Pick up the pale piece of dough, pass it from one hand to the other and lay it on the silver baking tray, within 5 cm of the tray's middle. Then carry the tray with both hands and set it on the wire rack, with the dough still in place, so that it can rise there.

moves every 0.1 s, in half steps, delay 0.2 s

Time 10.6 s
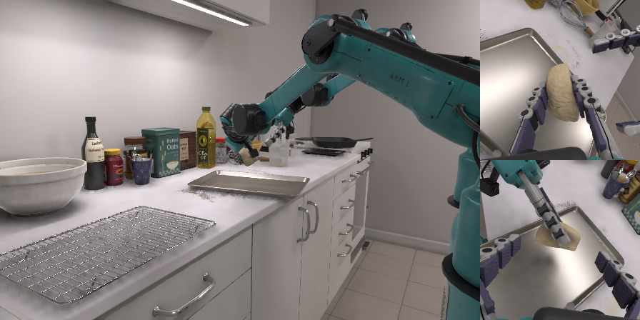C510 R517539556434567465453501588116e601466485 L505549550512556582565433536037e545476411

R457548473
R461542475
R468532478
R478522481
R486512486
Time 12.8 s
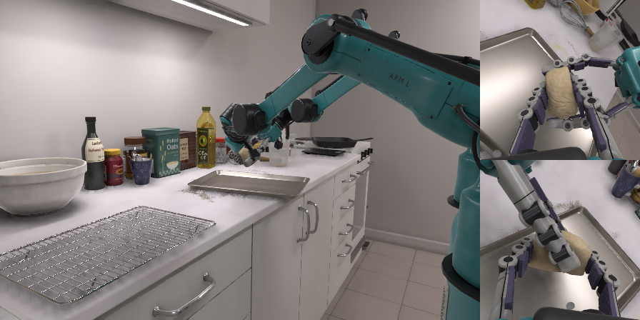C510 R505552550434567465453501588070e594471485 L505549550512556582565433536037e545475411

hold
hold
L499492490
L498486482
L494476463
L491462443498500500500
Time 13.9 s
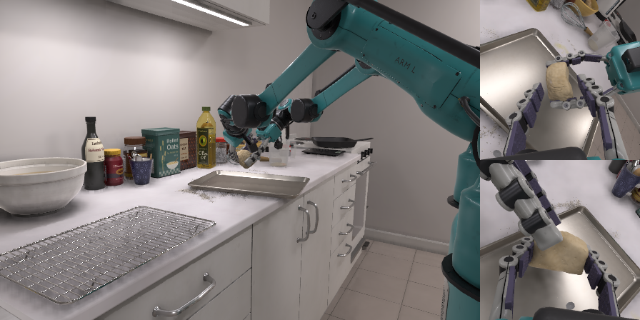C510 R506553549435567465454501589069e594470485 L504543540511557582565434537062e546464405

R513524506507528473500 L500516468464476500500
R515526506508530469500 L500520468462476501500
R515526506508530469500 L500520468462474501500
R517526506508530467500 L498520468462474501496
R516524504510530469500 L498520468460474501500
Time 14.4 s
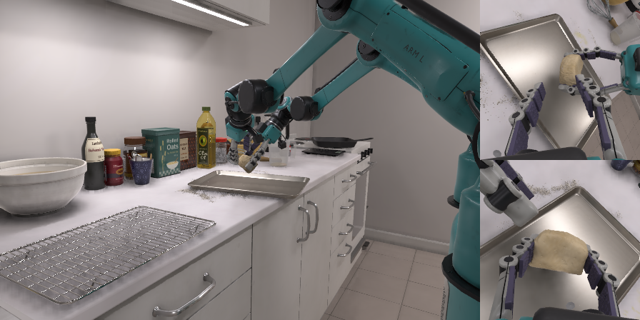C510 R508557551441578478469504595069e594465481 L503545532501573568558444559054e550459402

R518524504510532469500 L500518466460476499500
R518524504508532469500 L500518464460476499500
R516524502507530471500 L500518464462474501496
R514526502507524473500 L502518468464476502500
R510528499504518480500 L503514472468478502500
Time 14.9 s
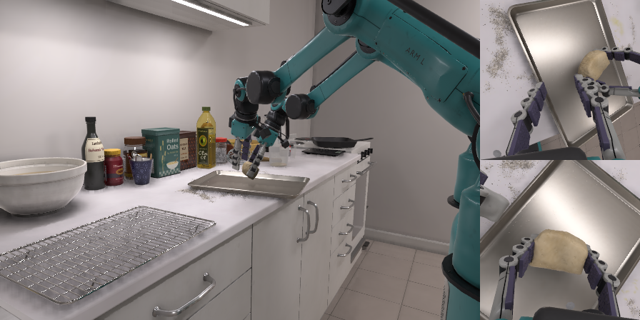C510 R511563552457590493491503600069e591462477 L503549526492589545546463581050e553460405

R508528499504512486500 L503510476476484501500
R504526498 L502506482484490500500
R502518496
R500510496
hold
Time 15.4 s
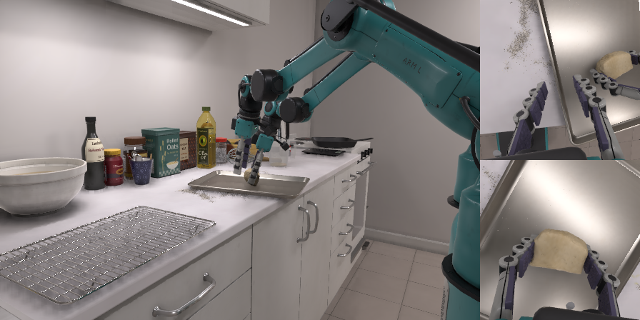C510 R513570553469595501504500600069e588463476 L503553521486596525534481592046e554466410

hold
hold
hold
R500496498500500500532
hold
hold
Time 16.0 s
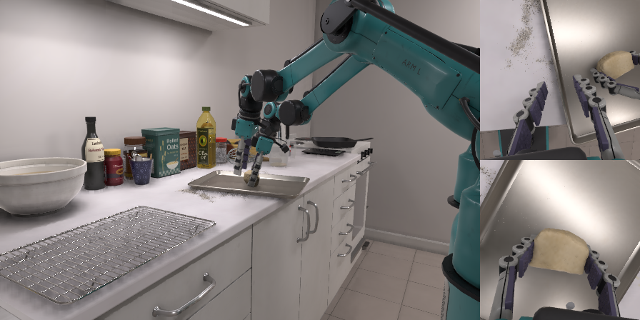C510 R513572553469595501504500600069e588464476 L503553520486596523533483593046e554467410

hold
hold
hold
L500496498500500500503
R502486496 L500502498500500500503
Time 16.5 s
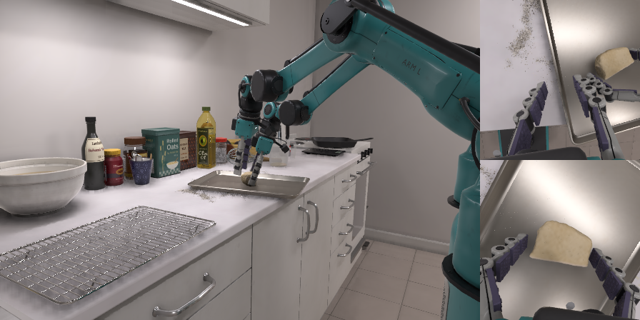C510 R513572553469595501504500600101e588464476 L503553520486596523533482593046e554467410

R506472497 L500508498500500500496
R512448497 L500514498
R518426500500500502489 L500518496500500500491
R523418509500504504500 L500518496
R529420524497508506463 L500516496
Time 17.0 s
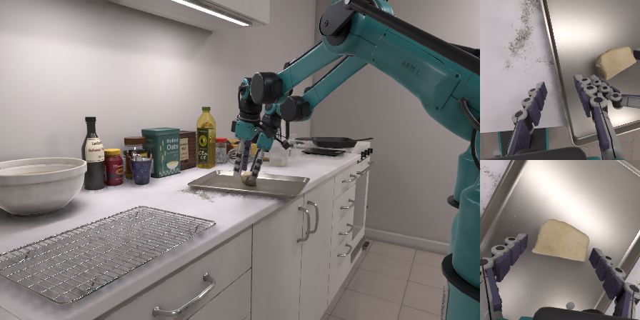C510 R514567553469595501504500600101e589462475 L503555521486596523533483593043e554467411

R537436547495516511500
R542456569490524517460
R546478586489530523480
R549496596487532525490 L502498498
R547512598489532525500
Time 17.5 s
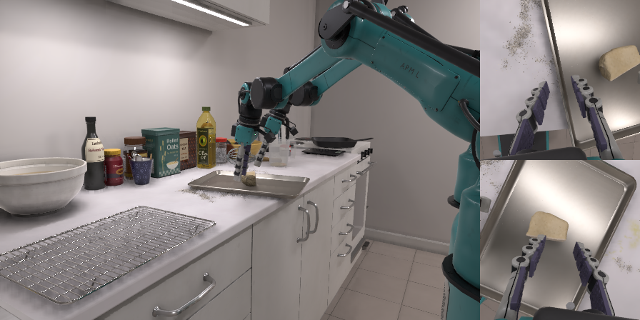C510 R520554561463593500513505599044e595457475 L503558520486596523533483593040e553469411

R542518592489530523500
R534520572492524517500
R526514551494518513500
R515508528
hold
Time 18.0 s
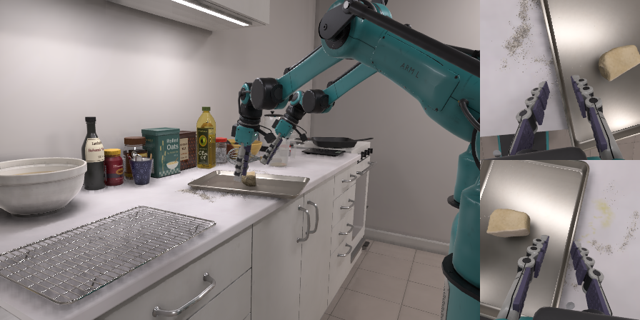C510 R528558579450586502531516594040e601466485 L503558521486596523533483593040e553469411

hold
R502496498
hold
hold
R498504500500500500503 L500506502500500500503
R492516501500500500495 L497518506500500500495
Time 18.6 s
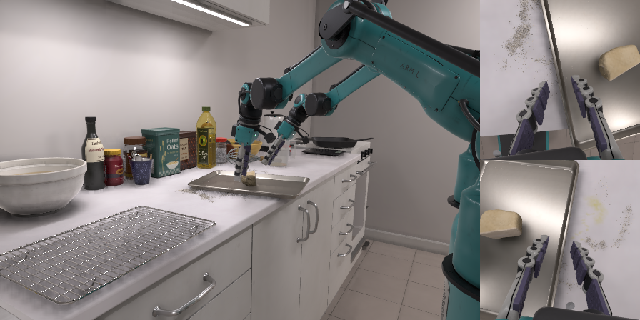C510 R530559582448585503534518593040e602469488 L503558520486596523533483593040e553469411

R485534504 L497538512
R481548508 L494552515500500500491
R481550506 L496556514
R486546502 L497550510
R490534499 L500538504
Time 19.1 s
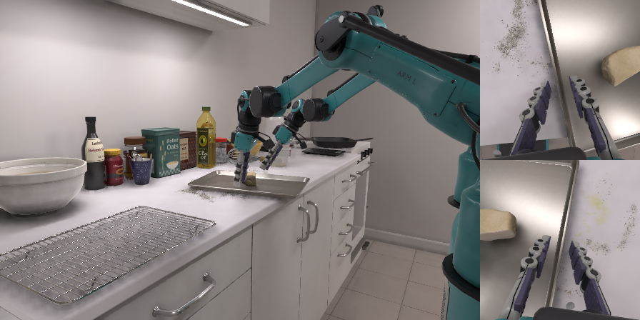C510 R528565583448585503534518593035e601473489 L502565523486596523533483593034e552473413

R494522497 L500524500
R498512498 L500512498
hold
hold
R500502498498500500465 L500502500500500500466
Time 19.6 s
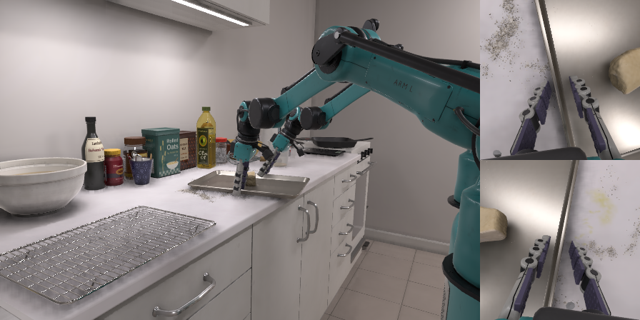C510 R526571584448585503534517593035e599479491 L502571524486596523533483593034e552479416

hold
hold
L500502500502500500500
R498498496500500500500 L500500498
hold
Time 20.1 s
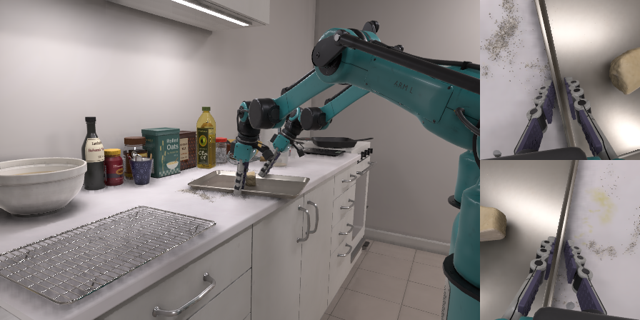C510 R526572584448585503534518592010e599479491 L502572524486597522533484593011e552480416

hold
hold
hold
R497488494 L504488500
R497476494 L504478500
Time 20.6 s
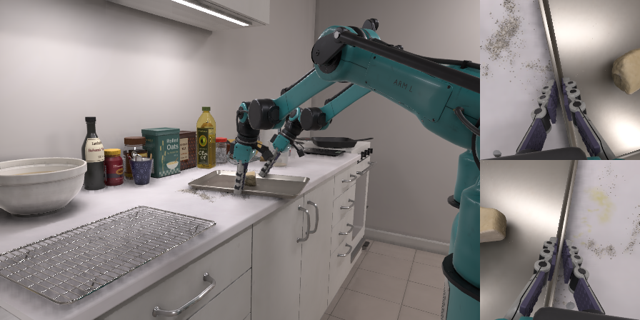C510 R526572584448585503535518592010e599479491 L501572524486596523533482593010e551479416

R497458492 L504458500
R499440490 L504442498
R501438490 L504442498
R499450492 L504452500
R499466494 L504468502
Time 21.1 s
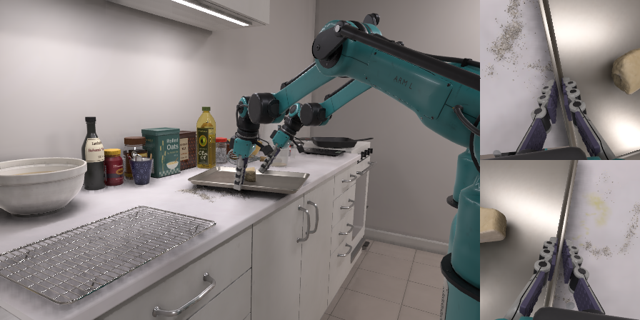C510 R526566585448585503535518592010e599477490 L501567524486596523532482593010e552477415

hold
hold
hold
hold
hold
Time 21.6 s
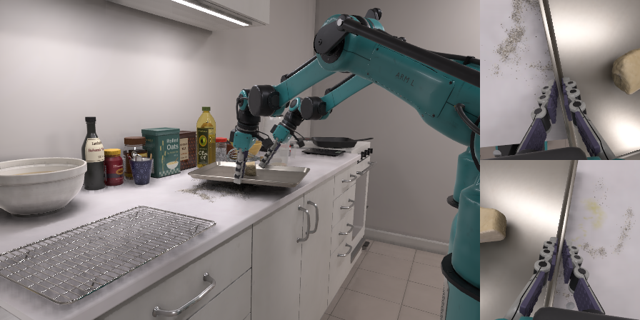C510 R526562585448585503535518592010e600474489 L501563524486596523533482593010e552474414

R494490483 L499490492
R489488475500498500500 L494488483
R477484453 L482484464
R470482434 L470482446500504500500
R458480410500500500500 L455478422
R450478391502502500500 L445476405500506500500
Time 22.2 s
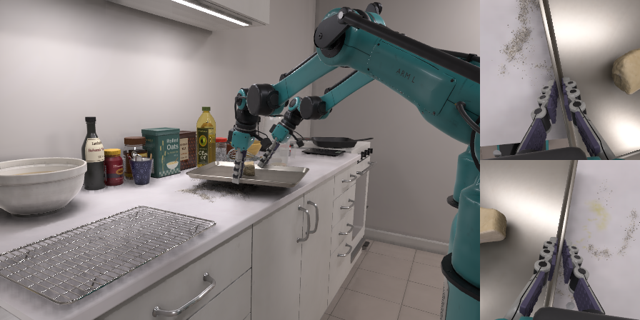C510 R524562581448585503535518592010e599472488 L499562521486596523533482593010e552472412

R442478376 L438476390
R439478366502500498500 L433478381498506500500
R436482363500500498500 L432484379498506500500
R434486363500500500500 L428488379498506500500
R432490363500500500500 L428492379500506502500
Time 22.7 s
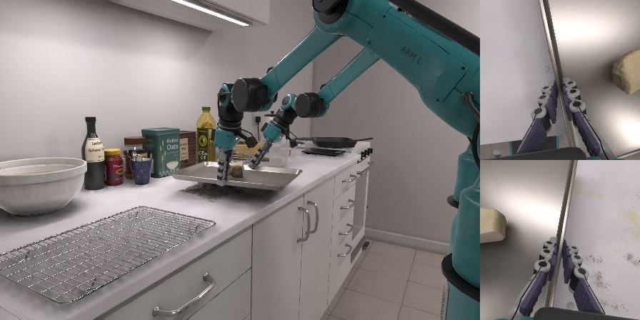C510 R514559561448585506539518591010e596459478 L487559501487596524536482592009e548460402

R431492365500502500500 L428492379500506502500
R433492365 L428492379500506502500
R436492363500502500500 L426492376498506502500
R434492363 L426492378498506502500
R432492363500500500500 L424490378498506502500
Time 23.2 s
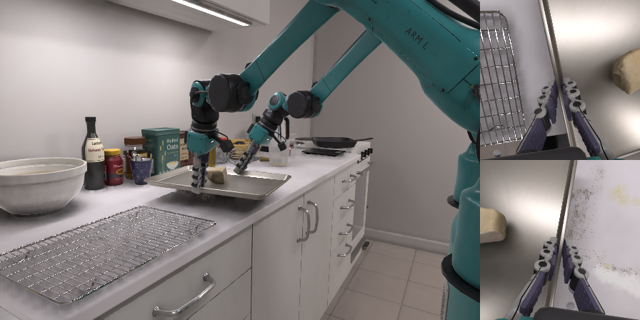C510 R500558533448585508542518589010e590448463 L471559474488596525540482590009e541451388

R432492363500500500500 L424490378
R434492363500502500500 L426492378500506500500
R433492365 L428494381500506500500
R435492365500500500500 L429496381500506500500
R435492367500500500500 L429496381500506502500
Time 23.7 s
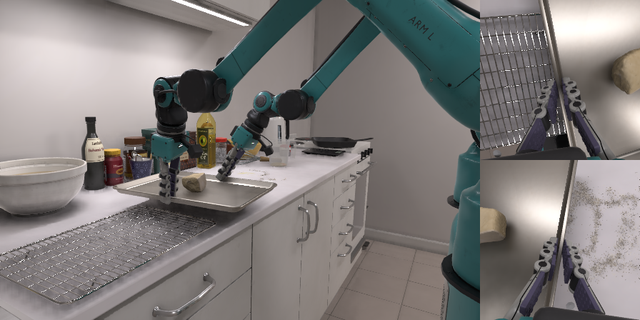C510 R488558510449585509545518587010e586445453 L456558452489596525542482589009e536448380

R435494365500500500500 L430496379
R435494365500502500500 L430496377498506502500
R435496365 L430498377498506502500
R435500365500500500500 L430502379
R435504367500500500500 L430504379500506502500
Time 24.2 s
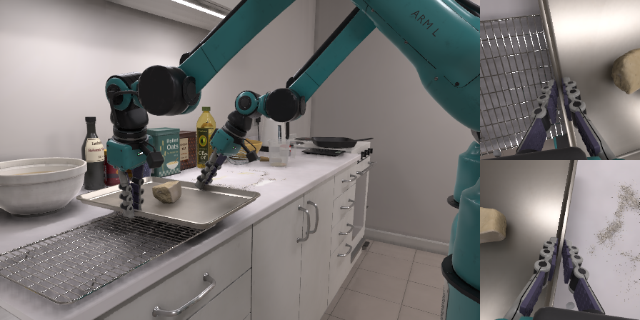C510 R475558484449585511548518586010e581444442 L441559428490596525546482587009e530448370

R437510370500500500500 L433508383
R438514376 L437510388
R444516391500498500500 L443512401
R452516408 L452514416498502502500
R466518432 L465514437
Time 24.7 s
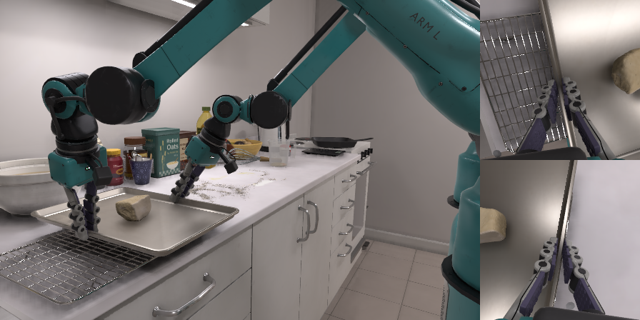C510 R462561459449585513550517585010e574446432 L427562404491596526548482586009e522452361

R476518451 L479516457
R487516470 L491514477
R496512485 L499512492
R499508492 L504506500
L506502503
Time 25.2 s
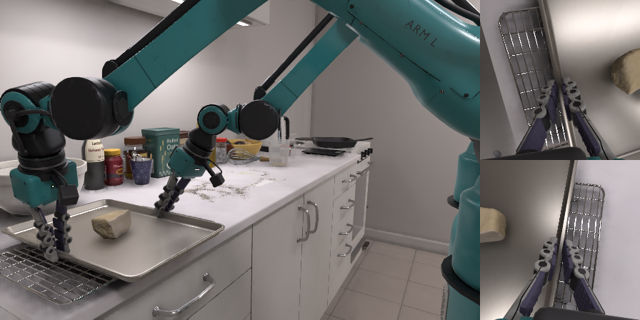C510 R455566448449585512551518584010e568451427 L420566392491596525548482586009e517456356

hold
L506496503500502502500
R500498496
hold
hold
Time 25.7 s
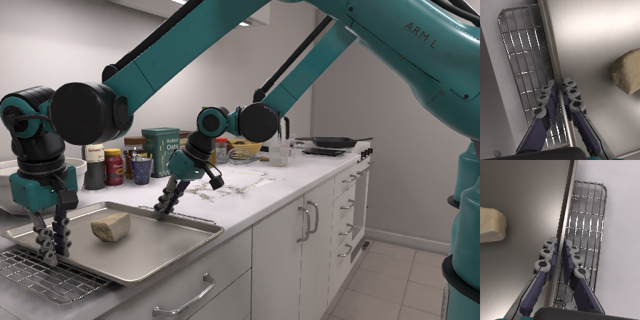C510 R455567448449585512550518585010e567452427 L420567392491596525548482586009e516457356

R500498496500498500524 L505496505500502502524
hold
hold
hold
hold
hold
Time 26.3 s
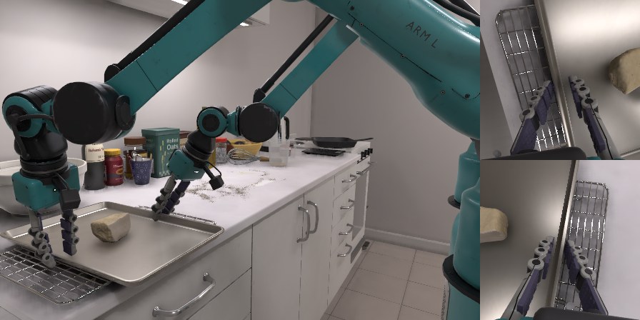C510 R455567447449585512550518585032e567452426 L421567393490596525548482586033e516457356

R502494500 L502492500
R504486500 L502484500
R504466500500500500506 L502464498500500500506
R506440499 L504438496
R510414497500500502520 L504412496500500500521
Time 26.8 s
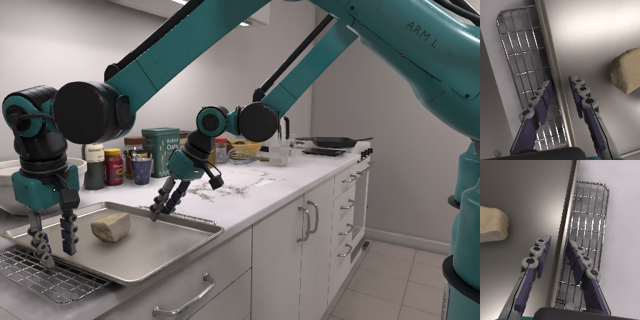C510 R455567447450586512550518585033e567451426 L421567393490596525549483586033e517457356

R515396496 L506392497
R515398496500500502509 L504394498500500500506
R512416497 L504412498
R508442501 L502438500
R504466502 L502466500
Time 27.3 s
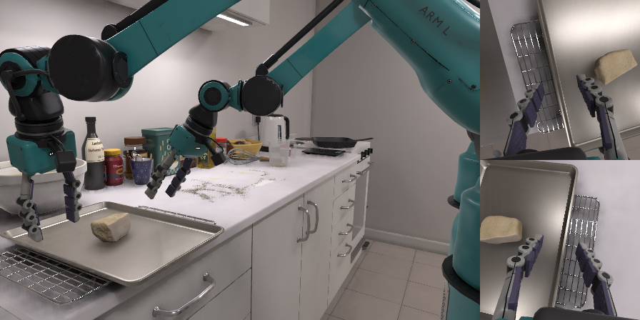C510 R456551447449585512550518585061e576443425 L421551392491596525549482586060e522450354

hold
R504492500
hold
hold
hold
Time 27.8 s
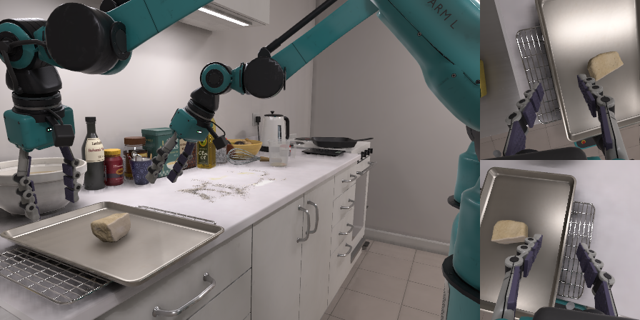C510 R457544447449585512550518585060e580440424 L421544392491596525549482586060e525448354

hold
R504498504 L504496502
L506496503
hold
R504496502 L504496502
hold
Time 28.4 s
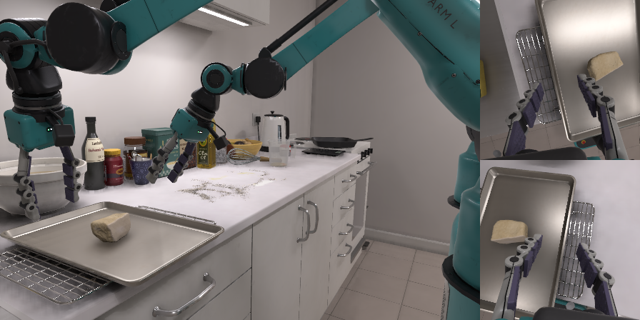C510 R457544447449585512550518585060e580440424 L421544392491596525549482586060e525447354

hold
hold
hold
hold
hold
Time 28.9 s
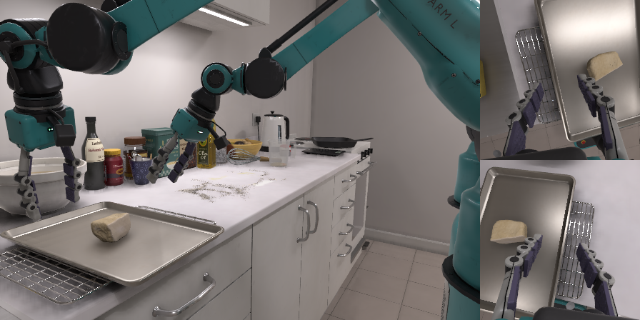C510 R457544447449585512550518585060e580440424 L421544392491596525549482586060e525447354

hold
hold
hold
hold
hold
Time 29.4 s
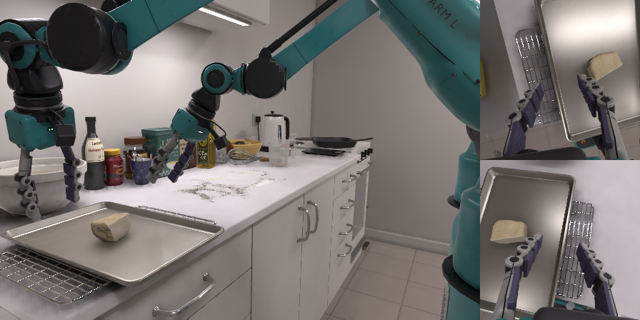C510 R457544447449585512550518585060e580440424 L421544392491596525549482586060e525447354

done
